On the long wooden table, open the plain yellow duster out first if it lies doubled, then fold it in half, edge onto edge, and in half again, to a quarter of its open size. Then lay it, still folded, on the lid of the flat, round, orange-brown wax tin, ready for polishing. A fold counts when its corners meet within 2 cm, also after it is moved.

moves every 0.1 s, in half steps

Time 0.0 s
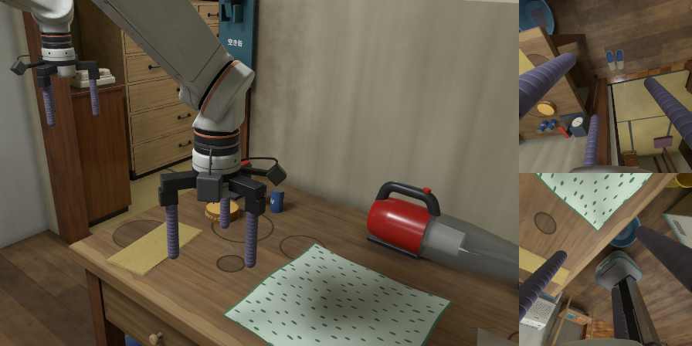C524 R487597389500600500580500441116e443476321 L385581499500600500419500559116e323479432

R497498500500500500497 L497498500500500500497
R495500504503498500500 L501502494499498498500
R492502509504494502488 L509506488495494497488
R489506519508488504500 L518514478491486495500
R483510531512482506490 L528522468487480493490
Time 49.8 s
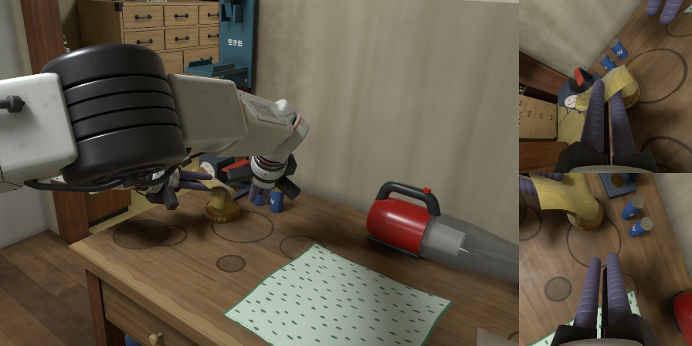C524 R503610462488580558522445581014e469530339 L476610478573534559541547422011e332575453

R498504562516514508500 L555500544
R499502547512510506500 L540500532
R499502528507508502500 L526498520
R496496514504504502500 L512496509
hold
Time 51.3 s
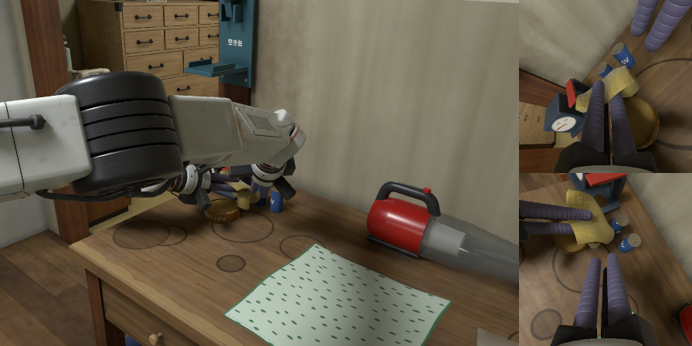C524 R503612473490574566531439573014e467536346 L490617489573534559541547422011e346576442

R487498510 L478514484
R484500515 L471508479
R479502519 L468506479
R474502523 L471508479
R470504526 L475510481
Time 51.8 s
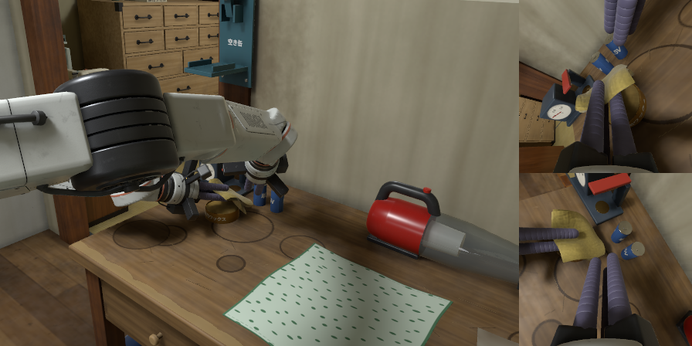C524 R499613478490574566531439573014e465537350 L483620484573534559541547422011e339579447

R465504530 L479510483
R462504530 L482508486e492516499
R461504528 L484510490
R463508524 L488508494
R464512523 L493502495
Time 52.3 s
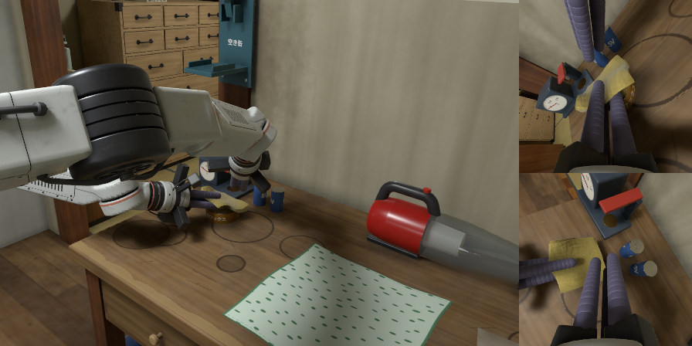C524 R490615486490574566531439573014e461537356 L479624481573534559541547422011e335582448

R470514516
R477510513
R487504505
hold
hold
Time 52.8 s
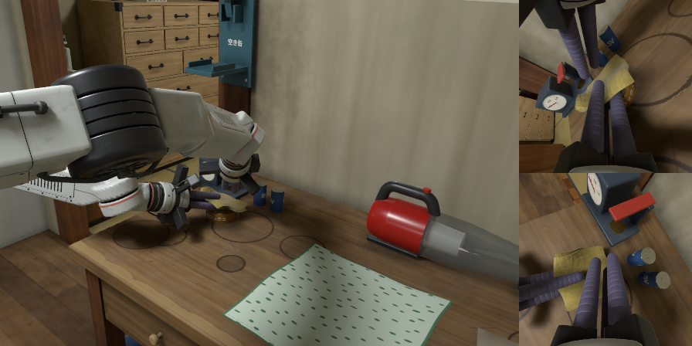C524 R486618489490574566531439573014e460538359 L479624480573534559541547422011e335582448

hold
R497508500
R497522500
R496528498 L497498500
R498522497
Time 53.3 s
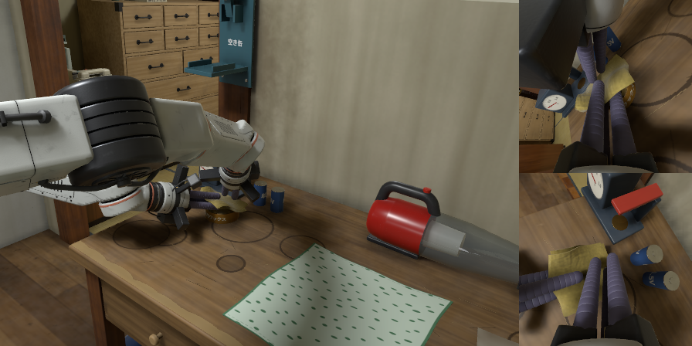C524 R486623489490574566531439573013e459541360 L479624480573534559541547422011e335582448

R496514498
R496510498 L496496498500500500510
R496506498 L497494500500500500506
L497492500500500500515
L497492500
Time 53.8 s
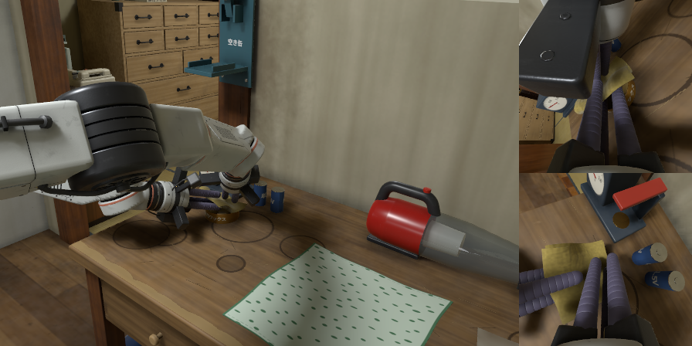C524 R486625489490574566532439573013e459542360 L479623480573535559541547422018e335582448

L497492500500500500517
L491494495
L483498488
L476500483
L474500483
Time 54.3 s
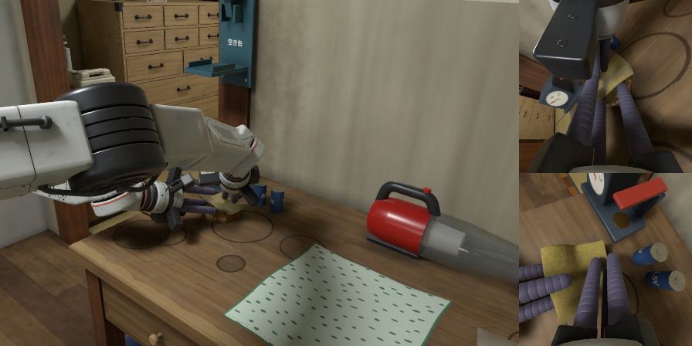C524 R486625489490574566532439573013e459542360 L475623478573535559541547422035e333582450

L473500478
L469500476
R497492500 L465496474
R498480497 L462488471500500500503
R499460496 L461474470e474500515
